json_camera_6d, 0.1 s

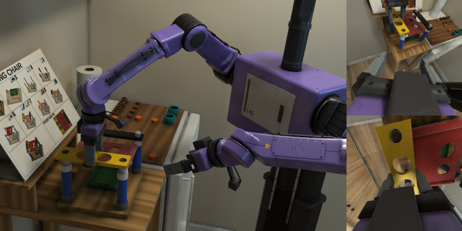R -239 122 1265, -7 89 44, 14 -43 89, 60. L 23 123 1108, -65 23 72, 66 -28 69, 94. Base. Camera 1735, 7 -90 -44
{"right": {"position": [-0.239, 0.122, 1.265], "rotation": [-0.988, -0.127, 0.090, 0.136, -0.429, 0.893], "gripper": 0.060}, "left": {"position": [0.023, 0.123, 1.108], "rotation": [-0.366, -0.930, -0.031, 0.665, -0.285, 0.690], "gripper": 0.094}, "base": [0.000, 0.000, 0.000]}

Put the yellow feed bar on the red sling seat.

{"right": {"position": [-0.240, 0.124, 1.267], "rotation": [-0.988, -0.127, 0.090, 0.136, -0.429, 0.893], "gripper": 0.050}, "left": {"position": [0.023, 0.123, 1.108], "rotation": [-0.366, -0.930, -0.031, 0.665, -0.285, 0.691], "gripper": 0.094}, "base": [0.000, 0.000, 0.000]}
